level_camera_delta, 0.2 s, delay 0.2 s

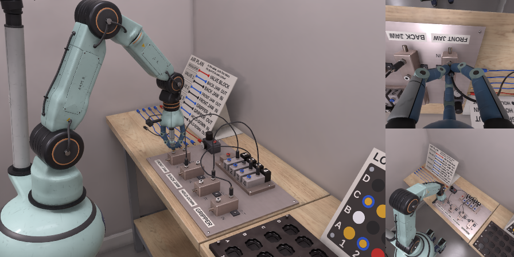R -84 678 1251, 0 100 0, 1 0 100, 5, tips 0 -8 145, 10 5 147, -11 5 146. Camera 755, -1 44 90, 100 2 0

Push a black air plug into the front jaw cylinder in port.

R501512498500500500519t500522485i468484475m533484474
